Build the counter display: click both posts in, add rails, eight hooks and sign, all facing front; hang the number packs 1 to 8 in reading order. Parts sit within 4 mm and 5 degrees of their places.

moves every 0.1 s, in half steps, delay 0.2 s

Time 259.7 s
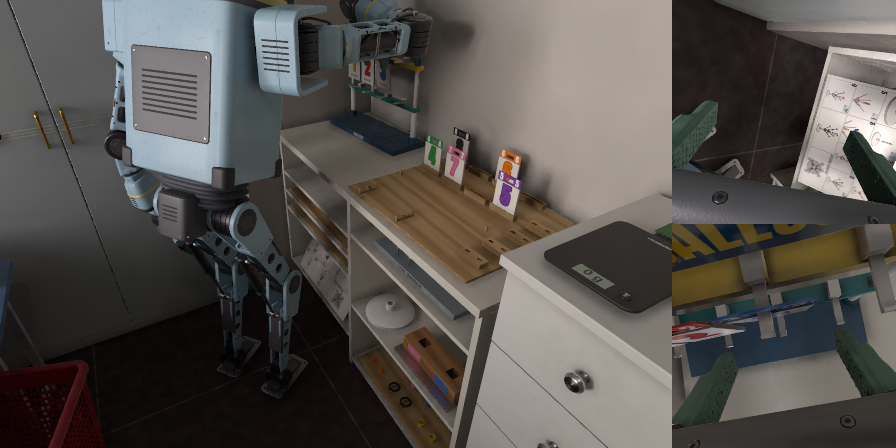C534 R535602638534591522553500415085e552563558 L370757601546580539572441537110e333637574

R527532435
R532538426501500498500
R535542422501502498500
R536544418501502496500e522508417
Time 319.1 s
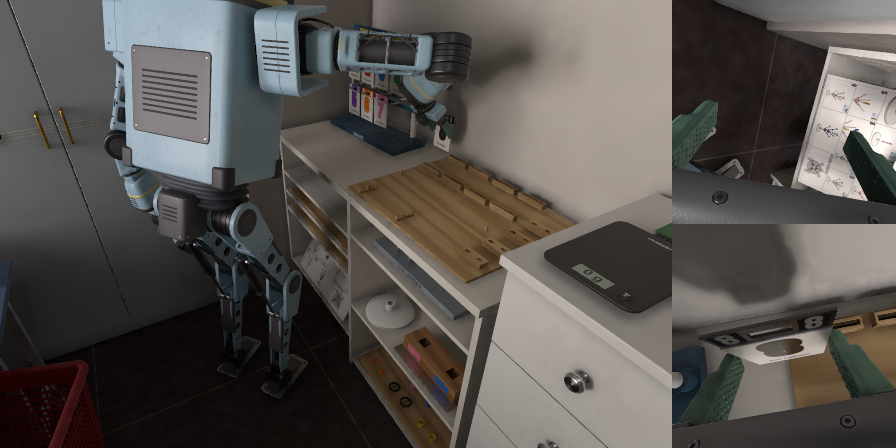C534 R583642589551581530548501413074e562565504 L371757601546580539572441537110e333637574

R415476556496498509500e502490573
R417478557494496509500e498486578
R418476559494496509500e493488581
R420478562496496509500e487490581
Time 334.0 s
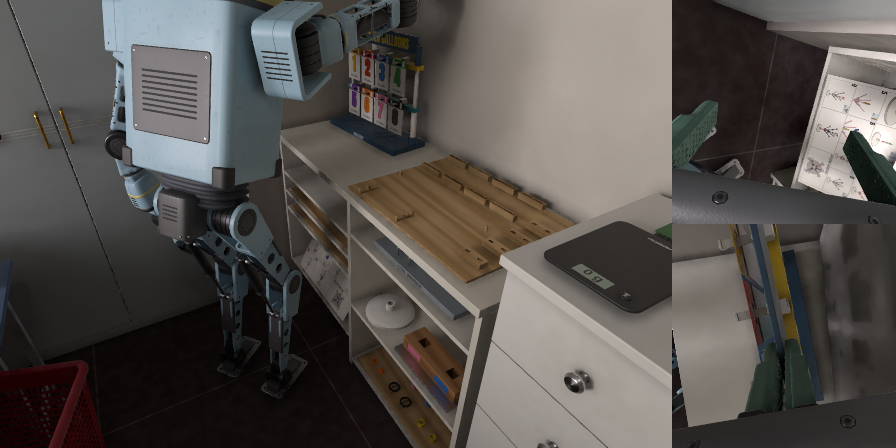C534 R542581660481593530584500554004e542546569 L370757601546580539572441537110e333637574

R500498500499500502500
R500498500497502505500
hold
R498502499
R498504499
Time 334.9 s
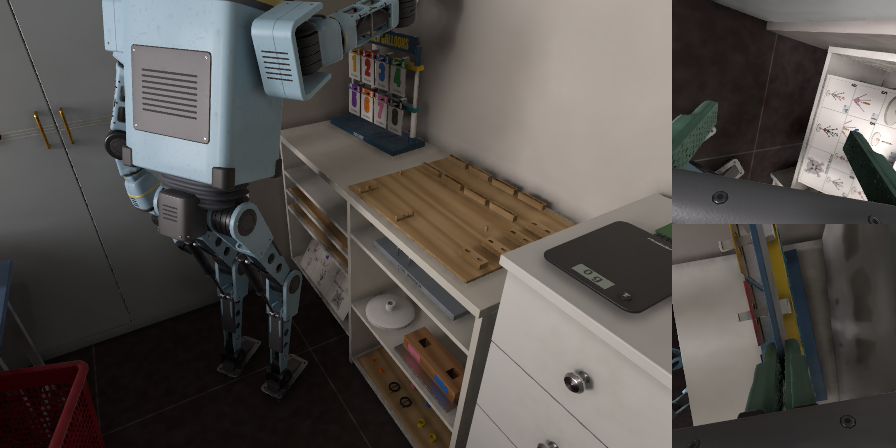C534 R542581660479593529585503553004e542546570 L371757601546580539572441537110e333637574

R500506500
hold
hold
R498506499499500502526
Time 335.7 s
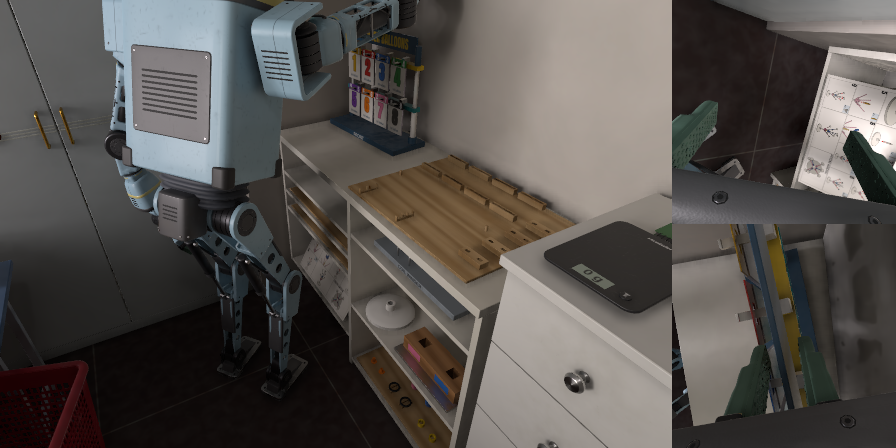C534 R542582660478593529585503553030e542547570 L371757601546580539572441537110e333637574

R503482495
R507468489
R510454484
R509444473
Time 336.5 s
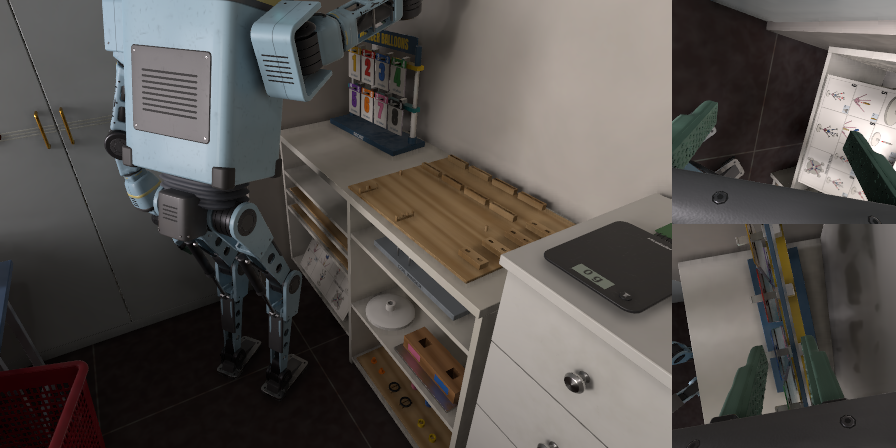C534 R544564650479593529585502553030e545538562 L371757601546580539572441537110e333637574

R495476470
R497486481
R498494491
hold
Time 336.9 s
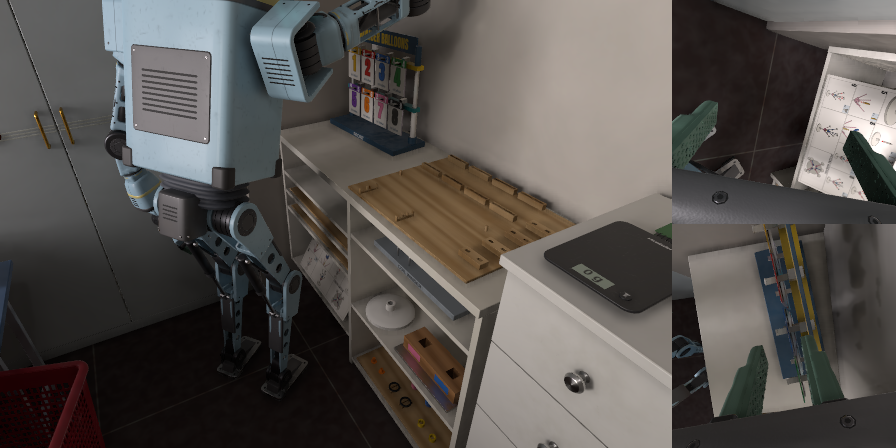C534 R543559644479593529585502553030e548537557 L371757601546580539572441537110e333637574

hold
hold
hold
hold
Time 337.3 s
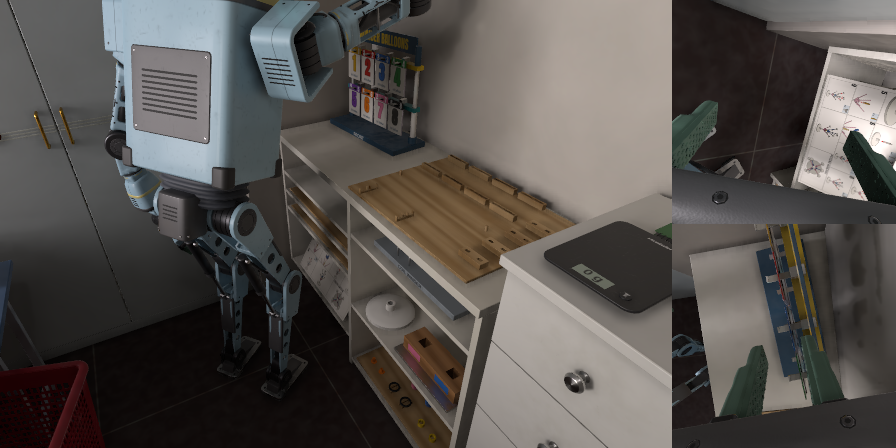C534 R543558643479593529585502553030e548536556 L371757601546580539572441537110e333637574

hold
hold
hold
hold
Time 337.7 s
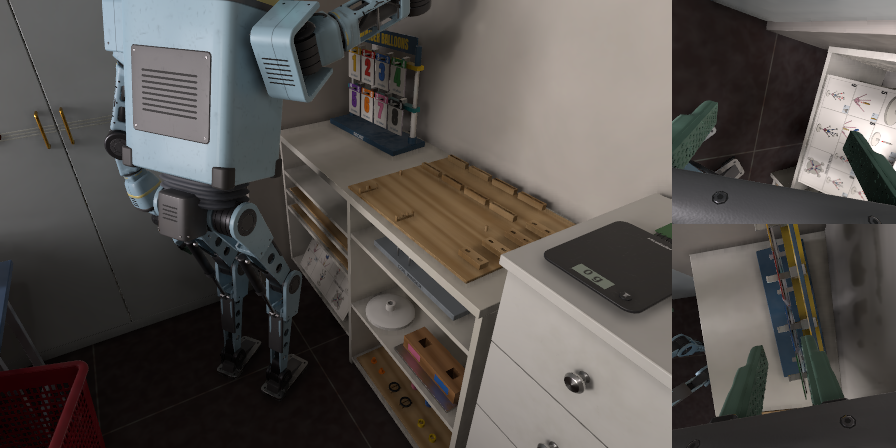C534 R543558643479593529585502553030e548536556 L371757601546580539572441537110e333637574

done
